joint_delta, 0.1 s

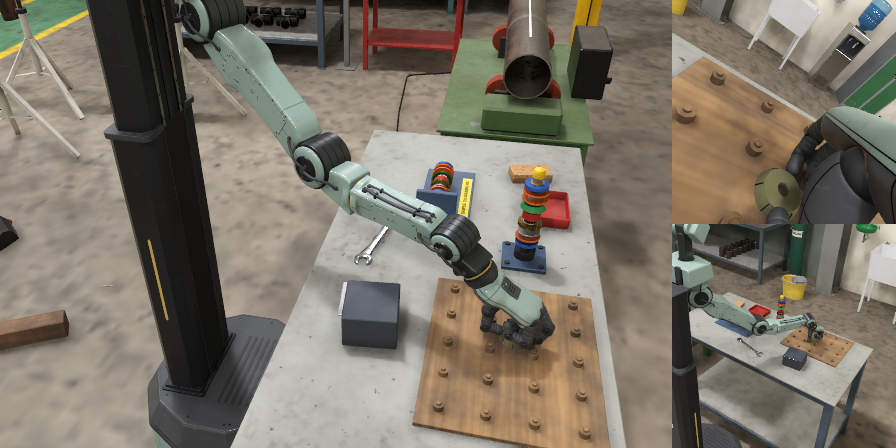R joints 30 47 43 15 -53 -23, 790 -333 4, 4 1 -100, 98 -20 4, 24, tips 22 26 129, 22 87 131, 8 53 89, -13 48 79. Torso joints 672. Base. Camera 675 -1280 894, -21 80 -56, 97 24 -2

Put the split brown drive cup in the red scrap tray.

R500499501500499500496t500501500i500495500m500500500r500500500 B500500500
